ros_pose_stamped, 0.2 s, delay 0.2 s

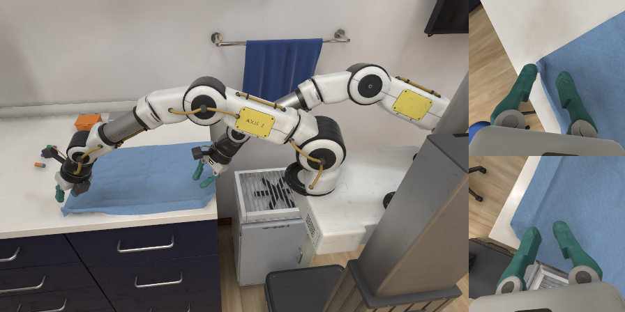R 160 460 966, -10 58 -81, 72 60 34, 16. L 150 824 962, 7 53 -85, 72 -61 -32, 24. Camera -406 436 1523, 76 -10 -64, -12 -99 1
right_pose: {position: {x: 0.1605, y: 0.4602, z: 0.9663}, orientation: {x: -0.362, y: -0.879, z: -0.262, w: 0.164}}
right_gripper: {position: 0.0156}
left_pose: {position: {x: 0.1498, y: 0.8242, z: 0.9619}, orientation: {x: -0.887, y: -0.369, z: -0.139, w: 0.239}}
left_gripper: {position: 0.0240}

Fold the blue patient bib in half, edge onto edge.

right_pose: {position: {x: 0.1688, y: 0.4699, z: 0.9719}, orientation: {x: -0.362, y: -0.879, z: -0.262, w: 0.164}}
right_gripper: {position: 0.0116}
left_pose: {position: {x: 0.1578, y: 0.8180, z: 0.9686}, orientation: {x: -0.888, y: -0.370, z: -0.137, w: 0.237}}
left_gripper: {position: 0.0121}
